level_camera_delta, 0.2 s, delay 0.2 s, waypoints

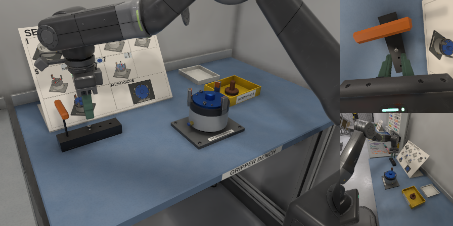R -211 373 632, 1 100 0, -39 1 92, 20. Base. Camera 459, 1 51 86, 100 -1 0

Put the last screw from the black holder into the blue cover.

R493522501500481501500 B500500500
